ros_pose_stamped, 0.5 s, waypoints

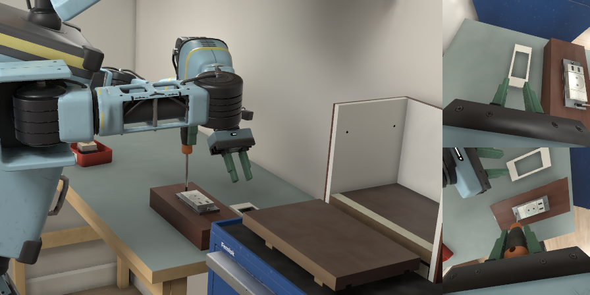R 411 59 202, 0 0 -100, 8 -100 0, 33. L 561 77 85, 12 -63 -77, -98 -18 0, 30. Base. Camera -88 -1563 728, 32 90 -31, 95 -32 5
right_pose: {position: {x: 0.4110, y: 0.0589, z: 0.2023}, orientation: {x: -0.999, y: -0.038, z: 0.002, w: 0.002}}
right_gripper: {position: 0.0327}
left_pose: {position: {x: 0.5608, y: 0.0770, z: 0.0853}, orientation: {x: 0.721, y: -0.603, z: 0.262, w: 0.218}}
left_gripper: {position: 0.0298}
base: {forward: 0.0000, left: 0.0000, turn_left: 0.000}

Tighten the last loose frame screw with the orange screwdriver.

right_pose: {position: {x: 0.4112, y: 0.0591, z: 0.2128}, orientation: {x: -0.996, y: -0.088, z: 0.003, w: 0.001}}
right_gripper: {position: 0.0000}
left_pose: {position: {x: 0.5611, y: 0.0774, z: 0.0857}, orientation: {x: 0.721, y: -0.603, z: 0.262, w: 0.218}}
